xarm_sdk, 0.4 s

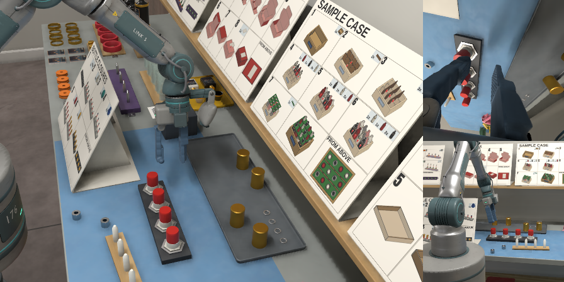R 600 123 102, 5 -24 -97, 97 26 -1, 45. Base. Camera 713 -993 881, -2 84 -54, 100 4 2
arm.set_servo_cartesian([600.1, 122.9, 101.8, -179.4, 14.0, 105.0])
arm.set_gripper_position(421)
base.move(0.0, 0.0, 0.0)

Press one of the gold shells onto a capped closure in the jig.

arm.set_servo_cartesian([628.8, 146.4, 104.7, -179.9, 20.4, 131.6])
base.move(0.2, 0.0, 0.0)
